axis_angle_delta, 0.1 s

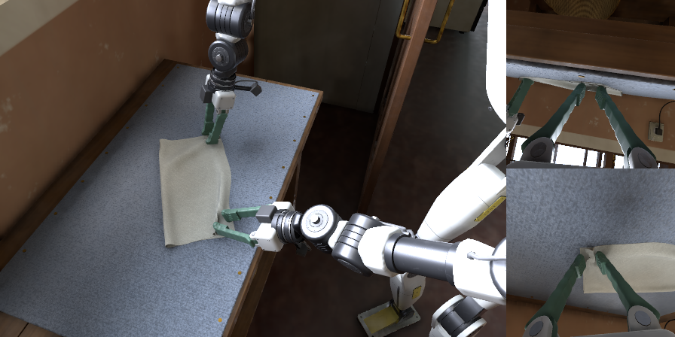R 498 -530 19, 26 -2 -97, 7 100 0, 22. L 575 -246 21, 55 -70 -46, 79 62 0, 22. Camera 747 264 780, -29 -61 -74, -90 43 0

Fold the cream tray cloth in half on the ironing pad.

right position: -0.1 -0.4 -0.2; rotation: -0.79 -0.34 -0.51 0.1; gripper: 2.3
left position: 0.1 0.5 -0.2; rotation: 0.95 0.31 0.01 0.2; gripper: 2.2
